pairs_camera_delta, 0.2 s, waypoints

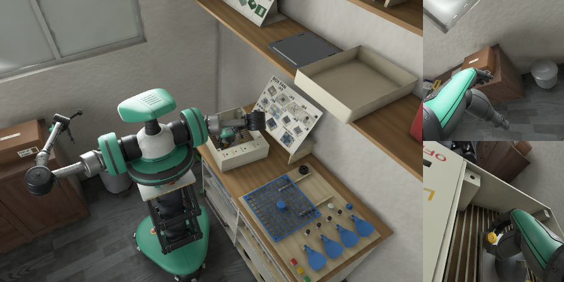R 91 23 1940, 0 66 75, -100 -3 2, 22, tips 15 27 124, 24 65 125, 4 64 125, -9 40 59, -22 40 54. L -779 -23 1606, 0 67 74, 77 48 -43, 96, tips 15 12 123, 21 -106 124, 4 -106 125, -13 -107 122, -28 -104 102. Base. Camera 2271, -1 -67 -74

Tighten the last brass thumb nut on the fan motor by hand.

R: position x=+0 y=-1 z=+1 rotation rx=-0.1 ry=-19.1 rz=-21.2 grip=+5 thumb thumb_x=+0 thumb_y=-3 thumb_z=+0 index index_x=+0 index_y=+3 index_z=+0 middle middle_x=+0 middle_y=+4 middle_z=+0 ring ring_x=+0 ring_y=+0 ring_z=+0 little little_x=+0 little_y=+0 little_z=+0 | L: position x=+0 y=+0 z=+0
